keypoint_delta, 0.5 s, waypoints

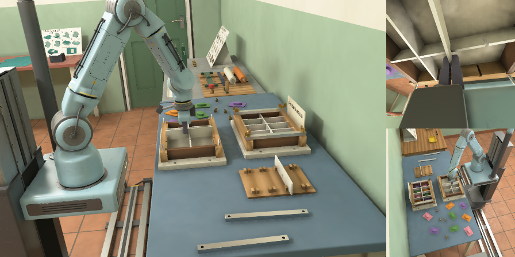R -64 530 1243, 0 100 1, 6 1 -100, 3. Base. Camera 603, -3 39 92, 100 7 0

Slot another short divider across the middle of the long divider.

R501515501497501493497501502 B500499500
